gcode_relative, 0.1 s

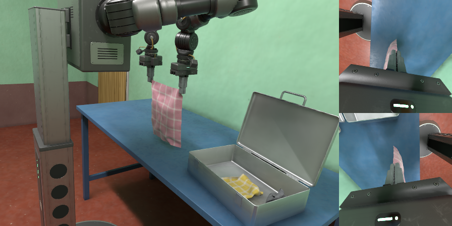R 385 -164 315, 4 4 -100, -100 -3 -4, 1. L 375 104 315, 3 0 -100, 100 9 3, 2. Base. Camera -268 -1038 541, 54 79 -29, 84 -54 8

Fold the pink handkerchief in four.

T1 G91 G1 X0.0 Y0.0 Z0.0 A0.0 B0.0 C0.0 S0.1
T2 G91 G1 X0.0 Y0.0 Z0.0 A0.0 B0.0 C0.0 S0.0
